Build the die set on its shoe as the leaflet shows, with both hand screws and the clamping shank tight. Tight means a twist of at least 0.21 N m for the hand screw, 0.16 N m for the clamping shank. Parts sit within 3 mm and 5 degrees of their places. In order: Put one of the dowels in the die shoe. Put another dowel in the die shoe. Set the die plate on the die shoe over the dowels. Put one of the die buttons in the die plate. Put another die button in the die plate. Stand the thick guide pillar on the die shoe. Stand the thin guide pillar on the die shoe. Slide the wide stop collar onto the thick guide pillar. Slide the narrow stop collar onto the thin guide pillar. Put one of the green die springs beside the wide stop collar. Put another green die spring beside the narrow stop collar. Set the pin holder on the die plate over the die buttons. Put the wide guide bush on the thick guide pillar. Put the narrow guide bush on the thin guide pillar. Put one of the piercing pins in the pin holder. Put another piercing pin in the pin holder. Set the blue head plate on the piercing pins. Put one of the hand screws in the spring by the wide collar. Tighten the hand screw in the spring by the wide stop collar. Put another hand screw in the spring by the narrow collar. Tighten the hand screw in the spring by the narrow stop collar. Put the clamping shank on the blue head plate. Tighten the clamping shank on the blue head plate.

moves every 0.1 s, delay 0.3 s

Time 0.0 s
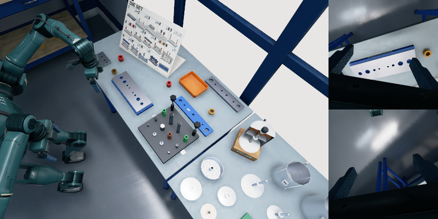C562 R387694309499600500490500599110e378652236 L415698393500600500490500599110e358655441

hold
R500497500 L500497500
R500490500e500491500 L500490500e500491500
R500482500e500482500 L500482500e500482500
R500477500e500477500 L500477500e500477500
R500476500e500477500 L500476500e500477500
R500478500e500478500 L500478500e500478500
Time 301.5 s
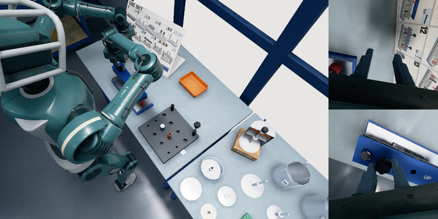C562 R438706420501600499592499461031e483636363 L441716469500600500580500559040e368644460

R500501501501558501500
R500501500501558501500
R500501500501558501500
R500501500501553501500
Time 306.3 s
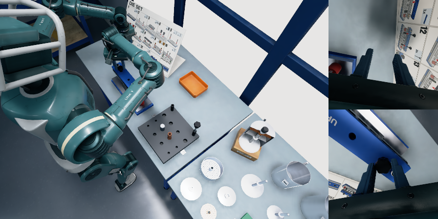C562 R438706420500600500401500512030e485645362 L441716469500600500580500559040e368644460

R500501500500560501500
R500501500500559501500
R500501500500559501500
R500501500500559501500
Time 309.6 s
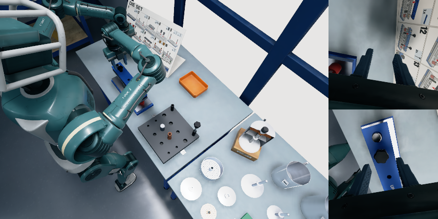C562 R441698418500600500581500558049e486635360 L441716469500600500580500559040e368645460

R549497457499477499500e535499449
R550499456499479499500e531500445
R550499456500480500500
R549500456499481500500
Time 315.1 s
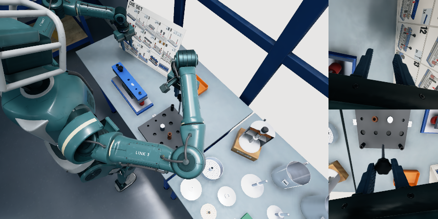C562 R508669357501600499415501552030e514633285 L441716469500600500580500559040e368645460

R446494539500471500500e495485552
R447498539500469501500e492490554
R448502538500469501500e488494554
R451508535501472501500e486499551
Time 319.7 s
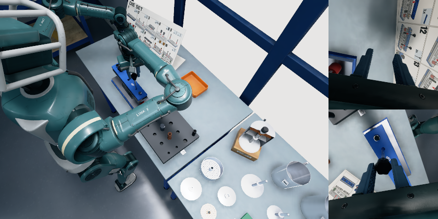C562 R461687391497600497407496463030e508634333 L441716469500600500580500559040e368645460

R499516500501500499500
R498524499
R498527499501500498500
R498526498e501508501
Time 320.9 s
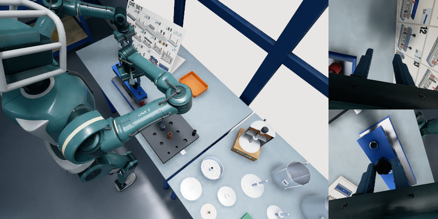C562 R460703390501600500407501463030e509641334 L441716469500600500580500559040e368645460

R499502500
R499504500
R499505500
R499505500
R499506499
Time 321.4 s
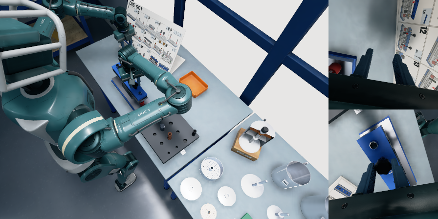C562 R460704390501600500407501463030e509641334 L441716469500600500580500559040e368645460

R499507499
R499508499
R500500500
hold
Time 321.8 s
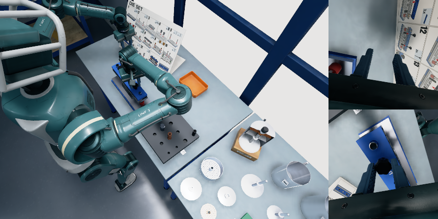C562 R460704390500600500407500463030e509642334 L441716469500600500580500559040e368645460

hold
hold
hold
hold
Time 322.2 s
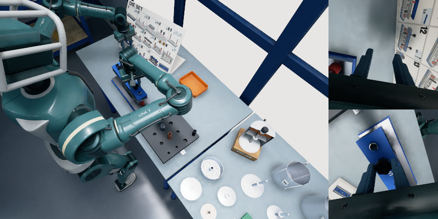C562 R460705390500600500407500463030e509643334 L441716469500600500580500559040e368645460

R499500500
R499501500
R499503500
R499504500
R499504500
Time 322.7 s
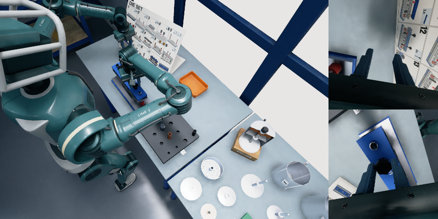C562 R460704390500600500407500463030e509642334 L441716469500600500580500559040e368645460

hold
hold
R499503500
hold
R500504500
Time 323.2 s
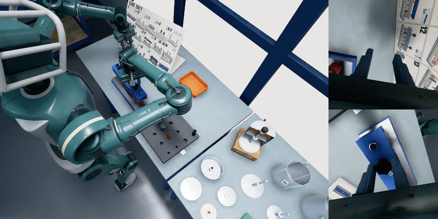C562 R460705390501600500407501463030e509643334 L441716469500600500580500559040e368645460

hold
hold
R500503500
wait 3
R501504499
R500503499
R499503499
R498504500
R499503500
hold
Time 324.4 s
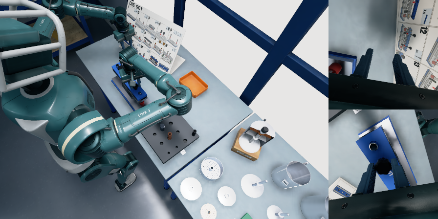C562 R460705390500600500407500463030e509643334 L441716469500600500580500559040e368645460

R499503501
hold
R500504501
hold
R501503501
hold
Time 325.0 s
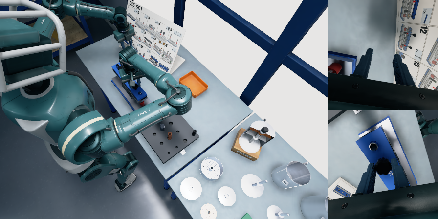C562 R460705390500600500407500463030e509643334 L441716469500600500580500559040e368645460

R501503500
R502503499
R501503499
R501504498
R500504498
R499504497
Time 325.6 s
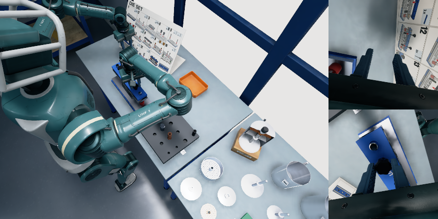C562 R460705390500600500407500463030e509643334 L441716469500600500580500559040e368645460

hold
R498503498
R497503498
R496504498
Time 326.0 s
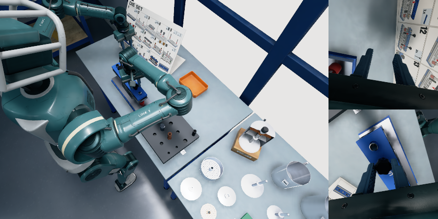C562 R460705390501600501407501463030e509643333 L441716469500600500580500559040e368645460

hold
R495504499
R495503500
hold
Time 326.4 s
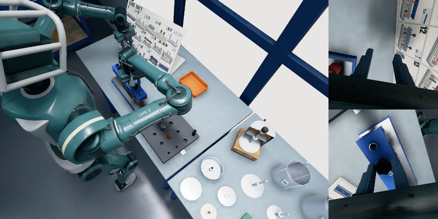C562 R460705390501600501407502463030e509643334 L441716469500600500580500559040e368645460

R495504501
R495503502
R496503502
R498503501
R499503501
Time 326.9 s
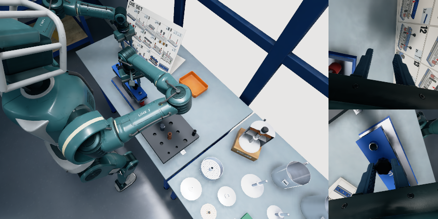C562 R460705390502600500407502463030e509642335 L441716469500600500580500559040e368645460

R500503500
R501503499
R502503499
R502503498
R502504498
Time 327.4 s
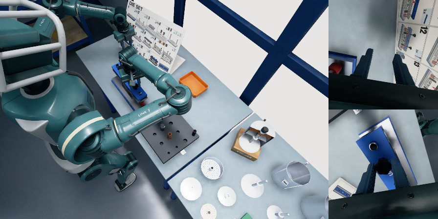C562 R460705390501600500407501463030e509643334 L441716469500600500580500559040e368645460

hold
R502504499
R503504499
hold
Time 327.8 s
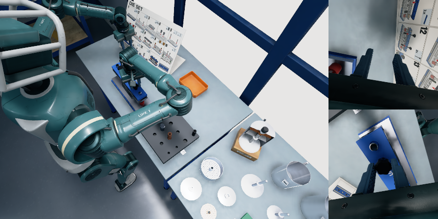C562 R461705390500600500407500463030e509643333 L441716469500600500580500559040e368645460

R504503499
R505504498
R506504498
R507504498
R507504497
R506504497
R504504498499500499500
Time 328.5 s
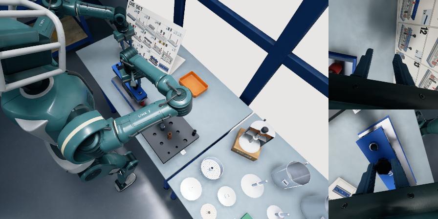C562 R461705390499600501407499463030e510643333 L441716469500600500580500559040e368645460

R502505498500500501500
R501505499
R501506499501500502500
R501505499
hold
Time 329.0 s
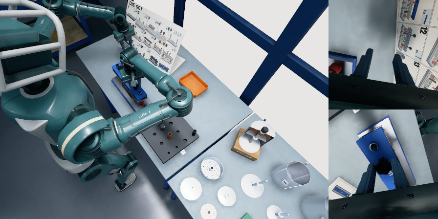C562 R461705390498600501407499462030e510644332 L441716469500600500580500559040e368645460

R501504499
hold
hold
R501503499
hold
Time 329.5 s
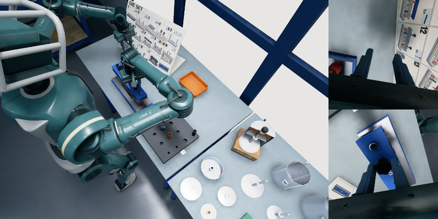C562 R461705390497600503407499462030e510644332 L441716469500600500580500559040e368645460

hold
R502502497
R503501497
R503500496
R503501495
R503503494
R503504494
R502505494
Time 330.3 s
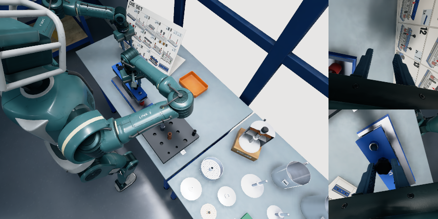C562 R461705390497600503407499462030e511644331 L441716469500600500580500559040e368645460

R502506495
R501505497
R500505499
R499505500
R499504501
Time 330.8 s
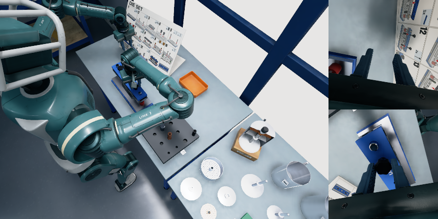C562 R461705390497600504407499462030e511644331 L441716469500600500580500559040e368645460

R499504501
R499504501499499501500
R499503501
R499503500500500501500
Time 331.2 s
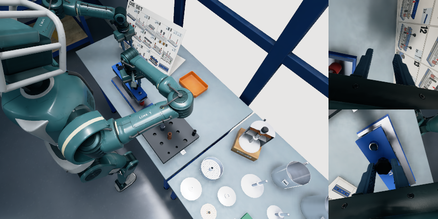C562 R460705390497600503407498463030e510644332 L441716469500600500580500559040e368645460

hold
R498503500
R497503500
R496503500
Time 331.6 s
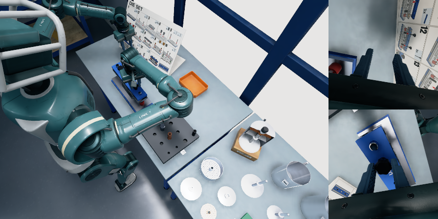C562 R460705390498600502407499462030e510644332 L441716469500600500580500559040e368645460

hold
R495503500
R493503500
R493503501
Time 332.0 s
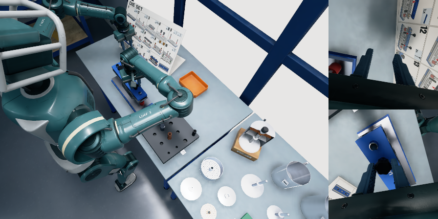C562 R460705390498600502407499462030e510644332 L441716469500600500580500559040e368645460

R493503502
R495503501500499502500
R497503501500499501500
R498504501500500500500
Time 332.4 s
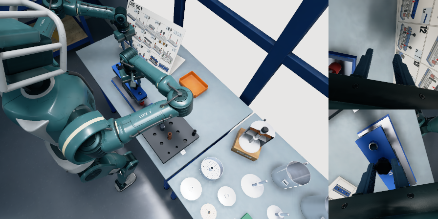C562 R460705390499600502407500463030e510644333 L441716469500600500580500559040e368645460

R499505500501500499500
hold
hold
R500504501
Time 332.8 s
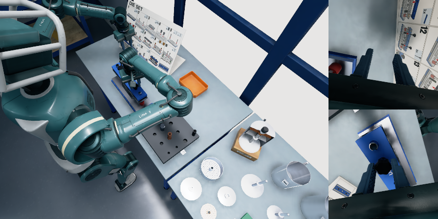C562 R460705390500600503407501463030e510644333 L441716469500600500580500559040e368645460

hold
R500503500
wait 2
R499502501
R498501503
R498500503
R497500504
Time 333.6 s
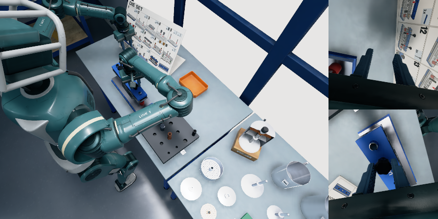C562 R460705390500600503407501462030e510644332 L441716469500600500580500559040e368645460

R497501506
R497502507
R498502506
R499502505
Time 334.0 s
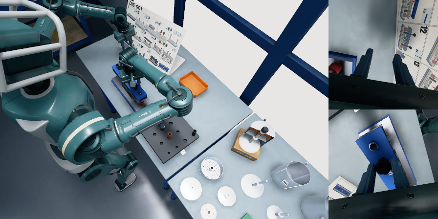C562 R460705390500600502407501463030e510643333 L441716469500600500580500559040e368645460

R500502503
R501502501
R502503499
R502503498
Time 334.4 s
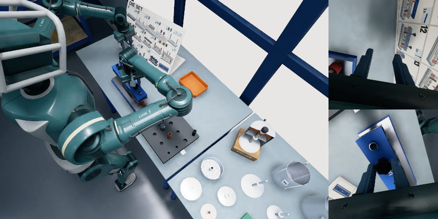C562 R460705390500600502407501462030e510644333 L441716469500600500580500559040e368645460

R502503497
hold
hold
hold
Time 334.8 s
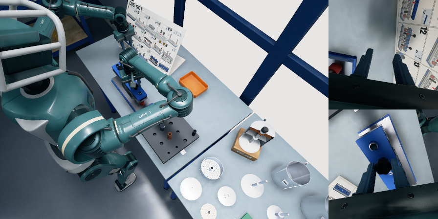C562 R460705390500600504407501462030e510644332 L441716469500600500580500560040e368645460

R501504498
R503504498
hold
R504504497499501499500
R505504497
hold
R506504496
R507504495
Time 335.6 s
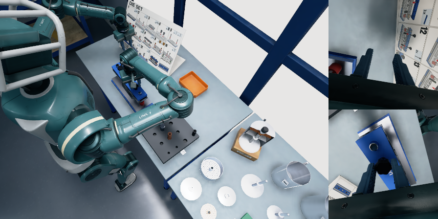C562 R460705390499600504407500463030e511644331 L441716469500600500580500559040e368645460

R506504494
R505504495
R503504497
R501504498
R500504500
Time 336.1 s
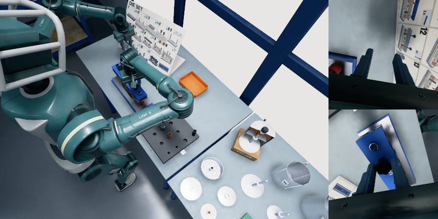C562 R460705390498600505407500462030e511644331 L441716469500600500580500559040e368645460

R499504501
R499504501
R499504502
R500503501500499500500
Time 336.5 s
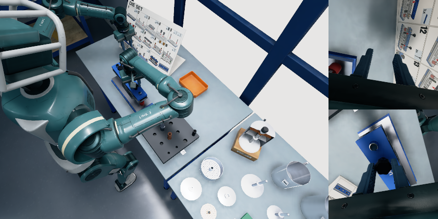C562 R460705390499600504407501463030e510644332 L441716469500600500580500559040e368645460

hold
hold
R499503501
R498503501
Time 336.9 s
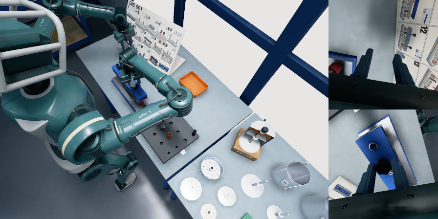C562 R460705390500600503407501462030e510644333 L441716469500600500580500559040e368645460

R498503502500501500500
R498503501500502500500
R498503501501500500500
R498503502501497500500
R497503502500496500500
R497503502500499500500
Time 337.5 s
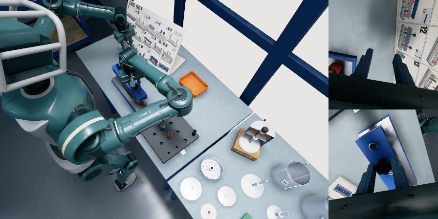C562 R460705390500600503407501464030e510644333 L441716469500600500580500559040e368645460

R497503502501502500500
R496503502501503500500
hold
R497502503501498500500
